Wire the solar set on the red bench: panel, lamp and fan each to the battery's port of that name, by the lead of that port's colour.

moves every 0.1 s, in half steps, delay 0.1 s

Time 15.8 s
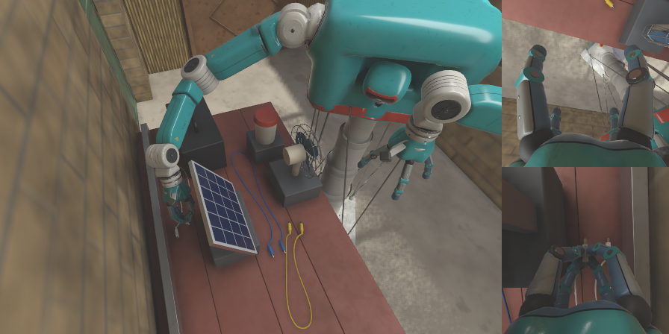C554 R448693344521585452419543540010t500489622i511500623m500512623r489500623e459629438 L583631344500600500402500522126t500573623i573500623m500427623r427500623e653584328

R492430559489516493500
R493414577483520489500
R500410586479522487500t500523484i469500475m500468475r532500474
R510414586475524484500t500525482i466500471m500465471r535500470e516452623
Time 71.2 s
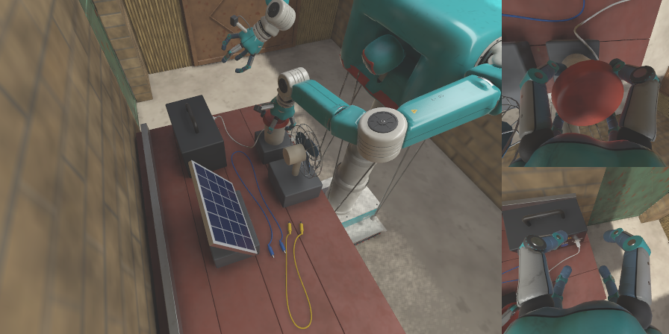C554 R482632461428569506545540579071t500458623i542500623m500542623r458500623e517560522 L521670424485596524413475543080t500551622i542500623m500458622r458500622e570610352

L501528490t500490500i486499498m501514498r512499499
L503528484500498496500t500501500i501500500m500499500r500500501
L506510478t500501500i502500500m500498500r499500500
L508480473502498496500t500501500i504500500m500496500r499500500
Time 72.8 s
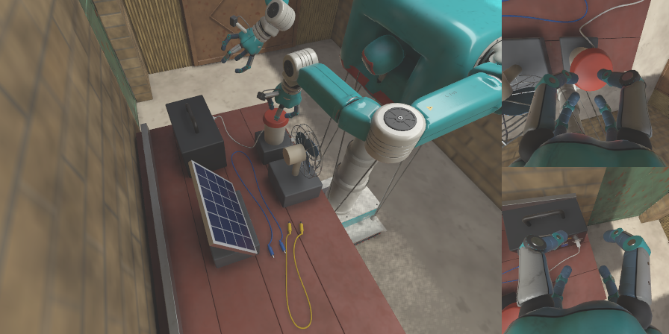C554 R482632461428569506545540579071t500458623i542500623m500542623r458500623e517560522 L523652418486596524412477542037t500529623i522500623m500479623r472500623e571601345

Lt500493500 B500500478
R502496504 L502496502t500496500r504500500 B500499459
Lt500493497i487500495m500513495r513500495 B500498448
L500496504t500500501i499500500m500501500r501500500 B500496447
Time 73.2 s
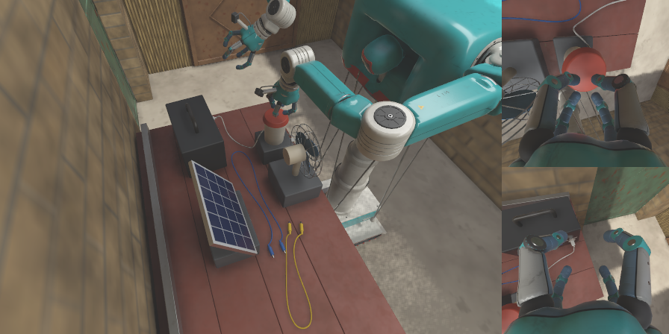C554 R484631472429569512552540575071t500458623i542500623m500542623r458500623e526560532 L522652425488596525416477549026t500520623i519500623m500481623r479500623e561601350

Lt500495498i492500497m500507497r507500497 B500495454
Lt500502501i505500502m500494502r496500502 B500493468
Lt500501501 B500491486
R502496498 L504496496m500495502
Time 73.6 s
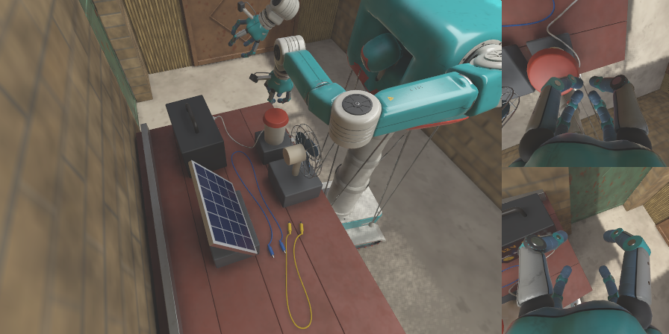C554 R488632487431569520560540569071t500458623i542500623m500542623r458500623e535560540 L520652436491596526422477559019t500517622i514500622m500485621r484500622e552600355

R504494498 L504496498i503500501
hold
hold
hold
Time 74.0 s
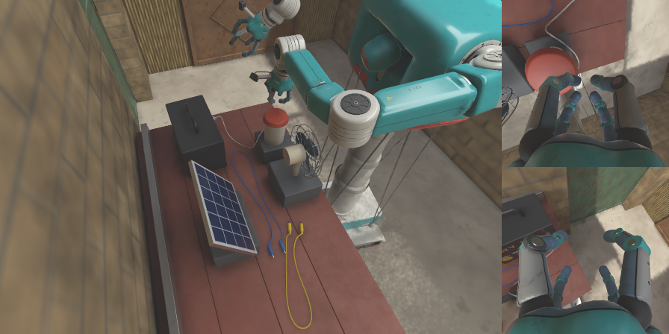C554 R489631487430569521560540569071t500458623i542500623m500542623r458500623e535560539 L520652436491596527423477559024t500519623i518500623m500482623r481500623e552600355

hold
L500496496500498500500 B500500500
L489496479502486498500
L477494457502472496500
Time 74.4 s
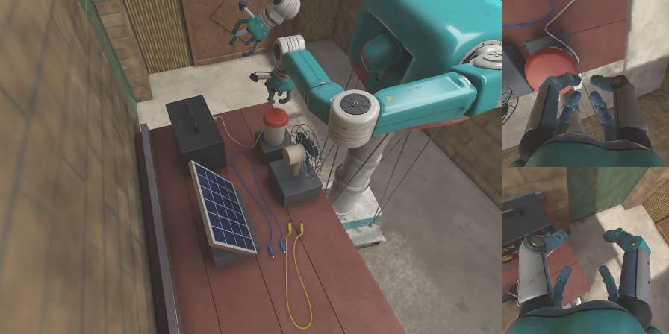C554 R489632487431569521560540569071t500458623i542500623m500542623r458500623e536560539 L520652436491596527422477558024t500519623i518500623m500482623r481500623e553601354

L461502426500454494500
L451512403495440492500
L455524395489436493500
L463534394483438491500
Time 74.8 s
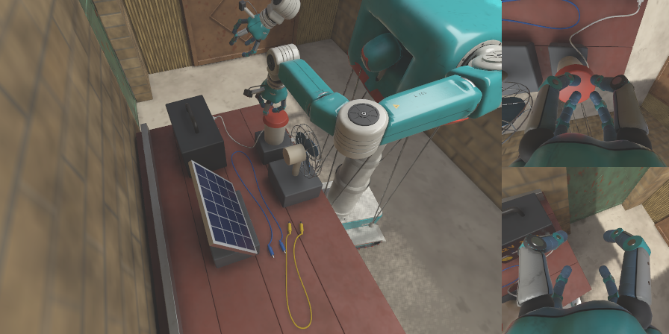C554 R489632487431569521560540569071t500458623i542500623m500542623r458500623e535560539 L511654418487597521405482525024t500519623i518500623m500482623r481500623e556601344

L473544396481442491500
L479548397477444492500
L489552397474446494500
L497556396472448494500
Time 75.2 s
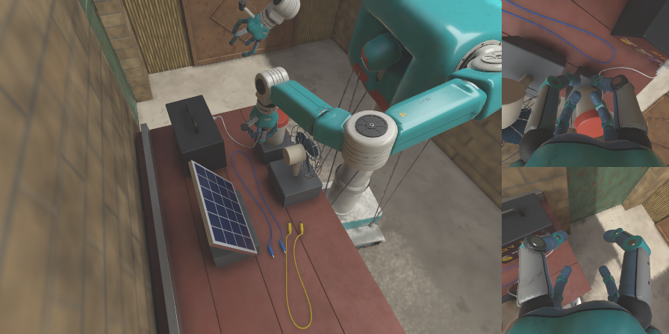C554 R489632487431569521560540569071t500458623i542500623m500542623r458500623e535560539 L505665395489599500402489484024t500519623i518500623m500482623r481500623e558603340

L503554400472450494500
L507552399472450494500
L515552397470452496500
L523550396468456498500
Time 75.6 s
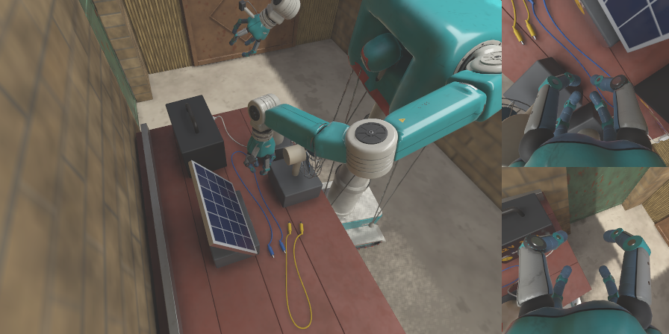C554 R489632487431569521560540569071t500458623i542500623m500542623r458500623e535560539 L506677372498597476414486451024t500519623i518500623m500482623r481500623e560607338

L531546396468456500500
L535542397468456500500
L541542399466458500500
L545540403466460502500
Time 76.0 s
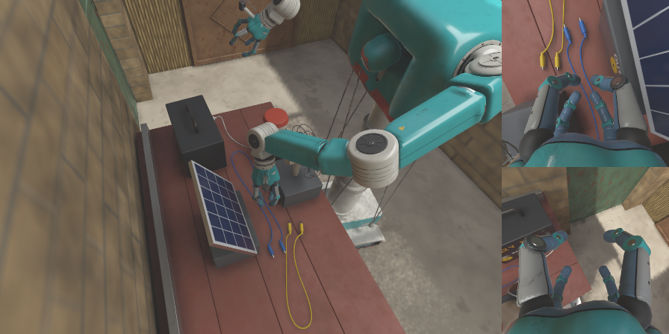C554 R489632487431569521560540569071t500458623i542500623m500542623r458500623e535560539 L513688349510589455434472430024t500519623i518500623m500482623r481500623e563612335

L543530419472468502500
L534520436478476503500
L520510465488486503500
hold
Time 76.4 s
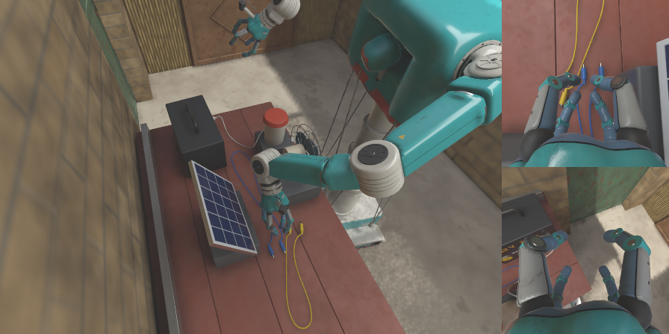C554 R489632487431569521560540569071t500458623i542500623m500542623r458500623e535560539 L521694332520579442451457424024t500519623i518500623m500482623r481500623e566616333

L502496502
hold
L502500500t500502500i503500500m500497500r498500500
L502526494500498500500
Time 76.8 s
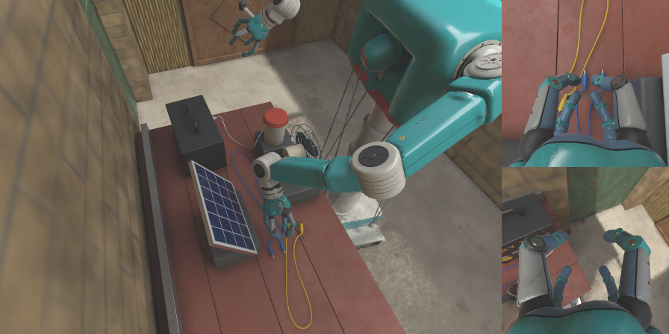C554 R489632487431569521560540569071t500458623i542500623m500542623r458500623e535560539 L521695332520579442452457424024t500519623i518500623m500482623r481500623e566616333

L503554490500496498500i502500500m500498500
L503552490
L502534494
L500518498
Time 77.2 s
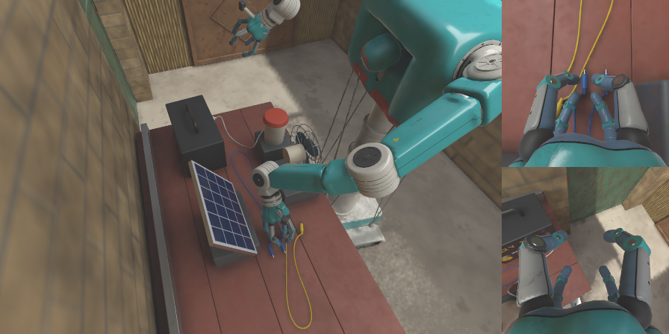C554 R488632487431569521560540569071t500458623i542500623m500542623r458500623e535560539 L521705330522579442453457423028t500521623i521500623m500479623r479500623e566623338

L502508498
L506502498
L510500495
L509500491m500499501
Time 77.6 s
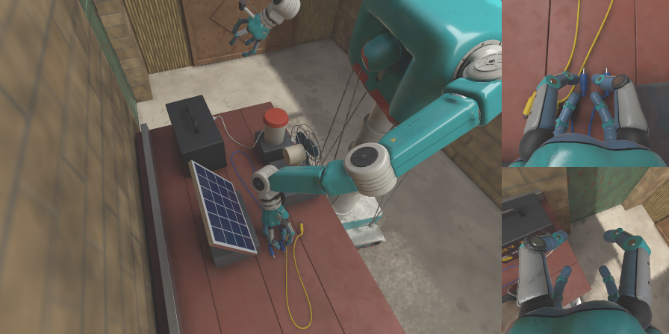C554 R489632487431569521560540569071t500458623i542500623m500542623r458500623e535560539 L522707329522579443453457423028t500521623i521500623m500480622r479500623e566624338

L507498489t500499500
L507500489t500494498i492500497m500507498r507500498
L505500492t500487494i482500492m500516492r516500493
L504500496t500482490i474500485m500524486r524500486
